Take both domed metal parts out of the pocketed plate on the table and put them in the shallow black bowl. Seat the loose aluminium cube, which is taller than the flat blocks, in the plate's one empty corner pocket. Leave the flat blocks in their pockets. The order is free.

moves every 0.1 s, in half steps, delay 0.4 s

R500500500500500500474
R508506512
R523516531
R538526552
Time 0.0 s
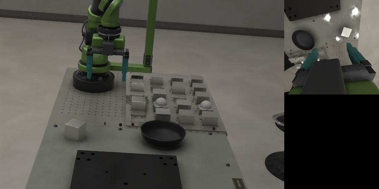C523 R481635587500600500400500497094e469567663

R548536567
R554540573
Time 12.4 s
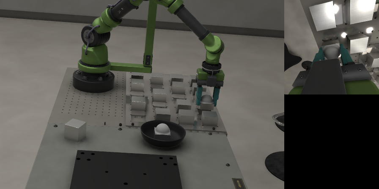C523 R571672650501600497400501497050e506576673

R443498403482500501500
R443498406483500499500
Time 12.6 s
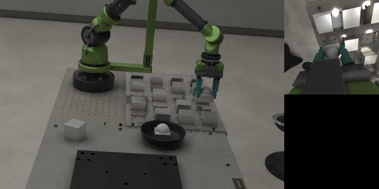C523 R567668644500600492400500497050e502573673

R443496406483500499500
R443496406483500499500
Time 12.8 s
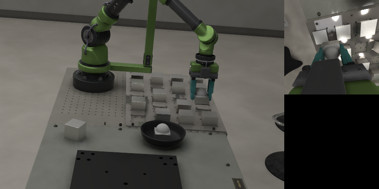C523 R561668633501599487400501497050e499572671

R443498406483500499500
R441498404484500501500
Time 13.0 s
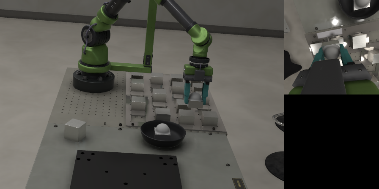C523 R553668620501598479400500497050e497572670

R443498406484500501500
R446498409483500499500
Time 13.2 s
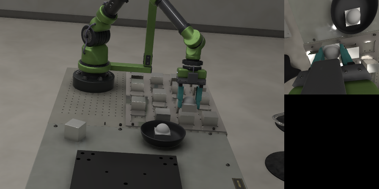C523 R546668610501596473400501497050e495572668

R458504428486500499500
R469510449492500500500
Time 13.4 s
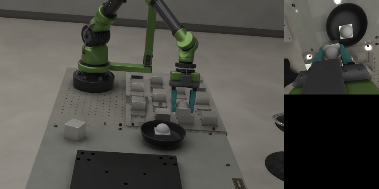C523 R541668602501595469400500497050e493572665

R485508475
R496502493
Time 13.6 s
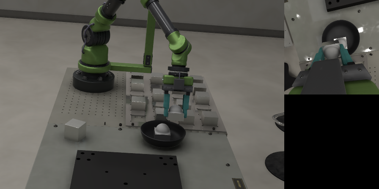C523 R535668591501593463400500497050e491573662

hold
hold
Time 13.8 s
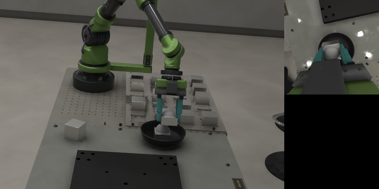C523 R531669584501591459400500497050e491575660

R500518503
R501536504
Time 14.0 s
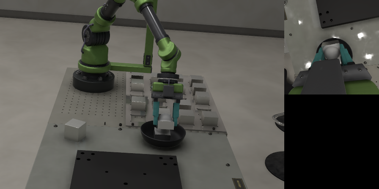C523 R530670582501591458400500497050e491575659

R501540504
R500532503
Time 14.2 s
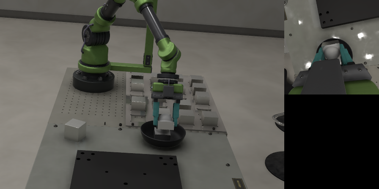C523 R530669582501591458400500497050e491575659

R500526500
R500520500
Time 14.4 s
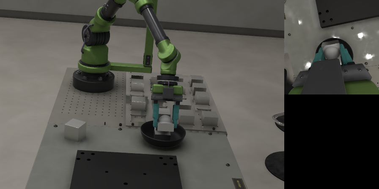C523 R530674582501591458400500497050e492576658

R500510500
hold
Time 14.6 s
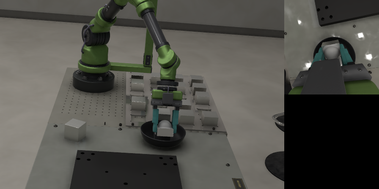C523 R530678583501591458400500497050e493578657

hold
R499502501500500500514
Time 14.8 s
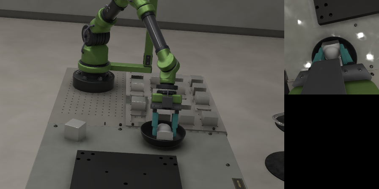C523 R530680582501591458400500497050e494579656

hold
hold
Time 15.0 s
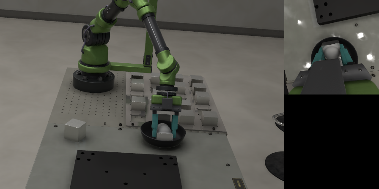C523 R530680582501591458400500497050e494579656

hold
hold
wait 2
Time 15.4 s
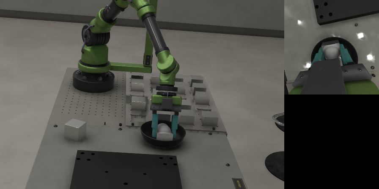C523 R530680583501591458400500497063e494579656

hold
R501472507500502500500
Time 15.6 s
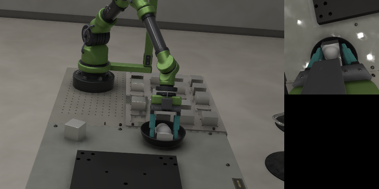C523 R530680583501591458400500497064e494579656

R495444513503504500500
R468436516509508498500
R437444515516514496500
R413466509517516498500
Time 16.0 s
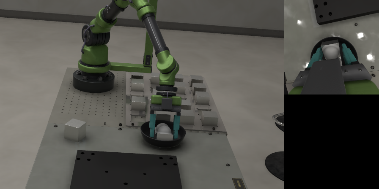C523 R530678583501591458400500498064e494578657

R398490504517516498500
R391502500519516496500e442490491
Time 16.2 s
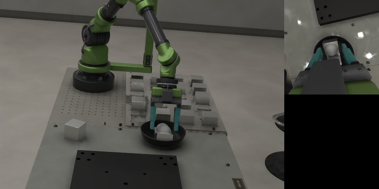C523 R525669585500592462400501502064e490574660

R392502499519516496500e444494489
R392502501517518498500
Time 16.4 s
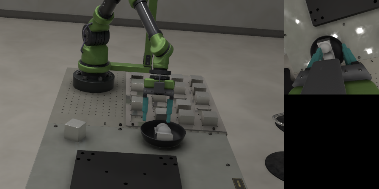C523 R518666586499594466400502507064e483571661

R392502501517518498500
R394500500519516496500
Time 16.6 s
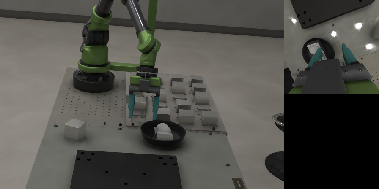C523 R506667586499596473401503513064e477569661

R394500500519516496500
R394504500517516498500
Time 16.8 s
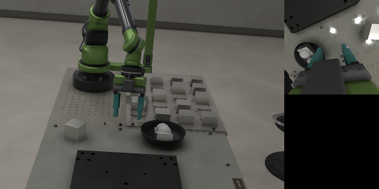C523 R494667586499598479402503520064e472569660

R400508500516516499500
R425518501513512499500
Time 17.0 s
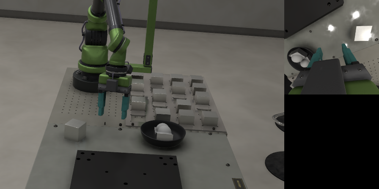C523 R479667586499599488404503527064e467569659

R455528501510508499500
R477520499
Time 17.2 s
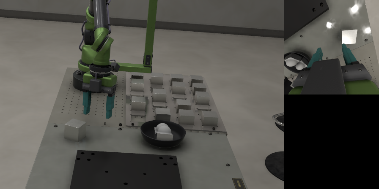C523 R470667586500600493405502532064e463570657

hold
hold
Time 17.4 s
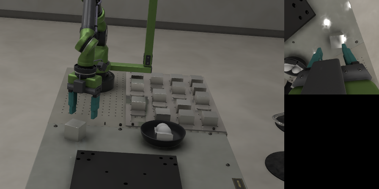C523 R460670587500600499407501537064e460572655

hold
hold
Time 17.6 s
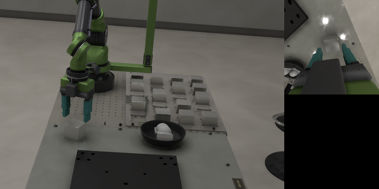C523 R459671587500600500408500538064e458573653

R501520499500500500526
R503538500
R503544500
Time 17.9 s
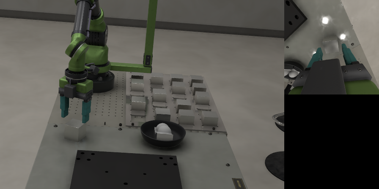C523 R458671586500600500408500538064e458573653

R501538499
R500522500
hold
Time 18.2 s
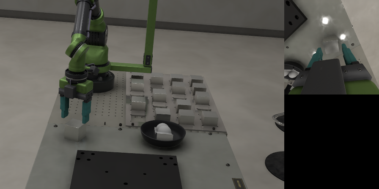C523 R459674586500600500408500538064e458575651

hold
hold
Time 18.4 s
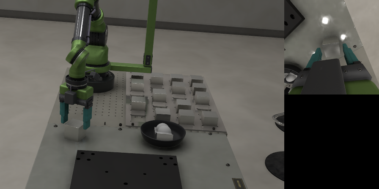C523 R459680586500600500408500538090e458576649

hold
hold
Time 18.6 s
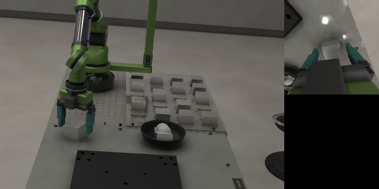C523 R459681586500600500408500538090e458577649

R500500500500502500460
R500500500500502500460
R500500500500500500460
hold
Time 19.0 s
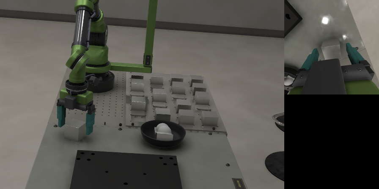C523 R459681586500600500408500538090e458577649

R500500500500500500460
R500500500500500500460
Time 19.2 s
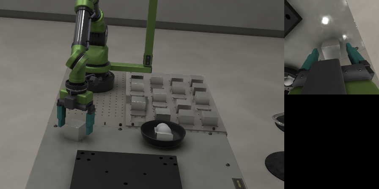C523 R459681586500600500408500539086e458577649

R500500500500500500460
R500500500500500500490
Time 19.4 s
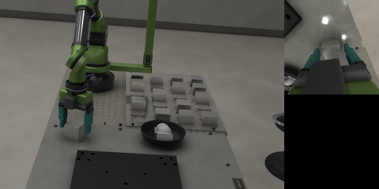C523 R459681586500600500408500539064e458577649

R501484501500498500490
R507456505499494499490
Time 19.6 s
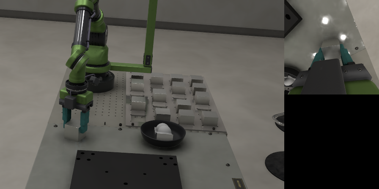C523 R459681586500600500408500539050e458577649

R527444521497490500500
R556456546497486500500
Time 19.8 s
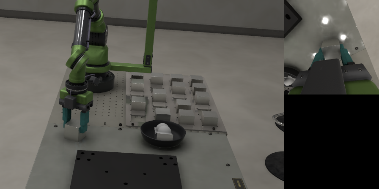C523 R459681586500600500408500539050e458577649

R578476564499482499500
R584490570497480497500
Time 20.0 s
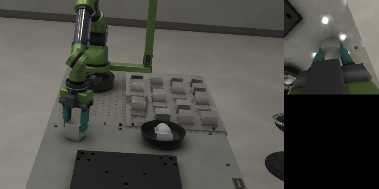C523 R460675587501600499407501536050e459575651

R585496571497480497500
R586498573499480499500
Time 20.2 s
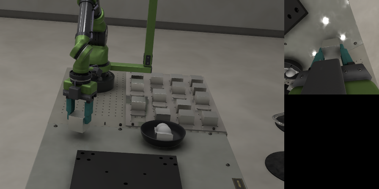C523 R465672592500600499405501532050e461570657

R586498573499482499500
R586498573499482499500
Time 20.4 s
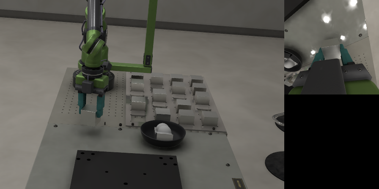C523 R477671601502600497403502523050e463567662

R585500571499480499500
R584502570497480497500
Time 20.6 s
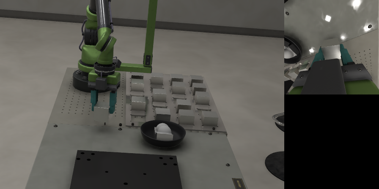C523 R487671609502600497401503515050e466564667

R570514558499484496500
R545534537500490497500
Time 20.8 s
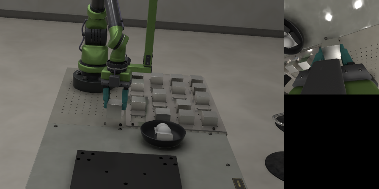C523 R494671615503600496401503510050e468562672

R522536518500494500500
hold
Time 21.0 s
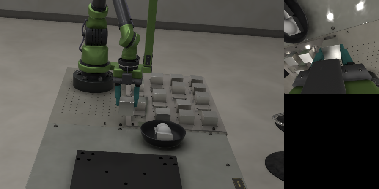C523 R505671625505600495400505501050e471561675

R500500500
hold
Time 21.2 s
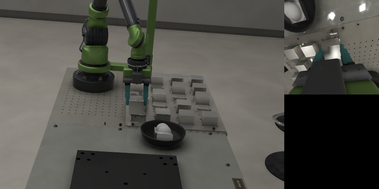C523 R508675628505600495400505498050e473562674

hold
R501504499
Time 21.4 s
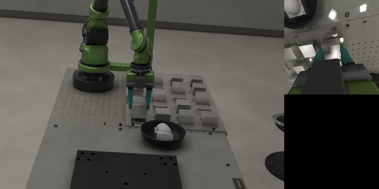C523 R509677629505600495400505497050e474563673

R500508497
R500508497
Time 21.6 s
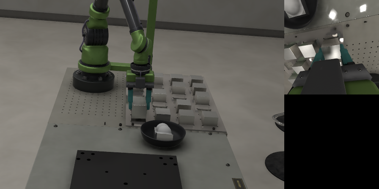C523 R509677628505600495400505497050e474563673

R500506500
R497504503
R496502504501500501500
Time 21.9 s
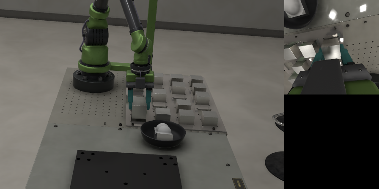C523 R509678628505600495400505497050e474563672

R499500501504500504500
R501502499508500509500
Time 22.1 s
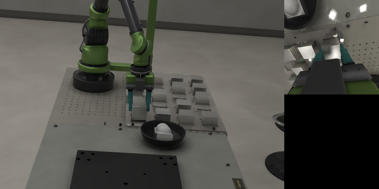C523 R510679628505600495400505497050e474563671

R501504499507500507500
R501506499
